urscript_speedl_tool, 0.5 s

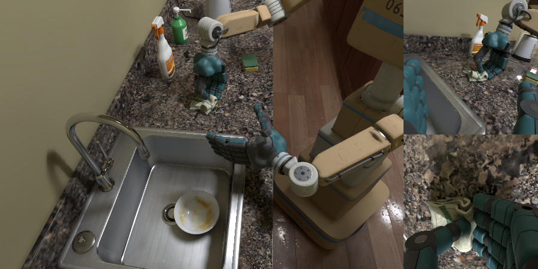R -37 749 845, -11 98 -17, 54 20 82, 2, tips 0 -14 176, 43 15 182, 14 15 182, -14 15 182, -43 15 182. L 66 659 569, -57 11 81, 78 -23 58, 156, tips 0 97 180, 43 -93 183, 14 -93 183, -14 -93 183, -43 -93 183. Camera 1650, -6 77 64, 100 8 0

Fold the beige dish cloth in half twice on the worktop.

speedl(in_tool([0.001, -0.015, -0.065, -0.04, 0.03, 0.13]), a=5) # right
rq_move(255) # right
set_thumb([0.000, 0.000, 0.000]) # right
set_index([0.000, 0.000, 0.000]) # right
set_middle([0.000, 0.000, 0.000]) # right
set_ring([0.000, 0.000, 0.000]) # right
set_little([0.000, 0.000, 0.000]) # right
speedl(in_tool([0.000, 0.000, 0.000, 0.00, 0.00, 0.00]), a=5) # left
rq_move(0) # left
set_thumb([0.000, 0.000, 0.000]) # left
set_index([0.000, 0.000, 0.000]) # left
set_middle([0.000, 0.000, 0.000]) # left
set_ring([0.000, 0.000, 0.000]) # left
set_little([0.000, 0.000, 0.000]) # left
